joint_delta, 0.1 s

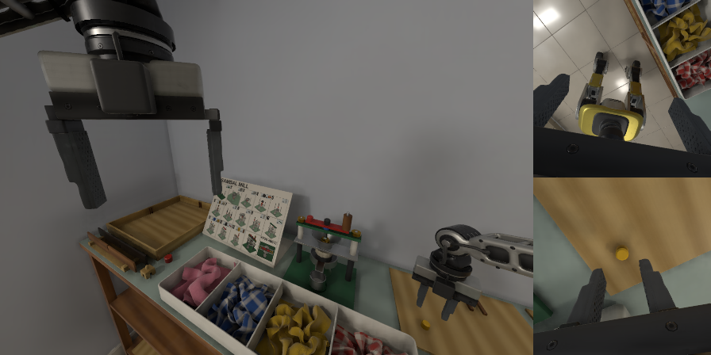R joints 74 93 -92 93 -90 72 61, 327 -541 923, 1 0 -100, -87 -49 0, 38. L joints 124 15 -73 84 -57 116 -98, 341 31 1314, 0 0 -100, 0 -100 0, 110. Torso joints 467. Base. Camera 129 -27 1386, 91 -28 -30, -29 -96 0

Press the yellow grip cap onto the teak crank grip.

R479483484481502467498500 L500500500499500500500500
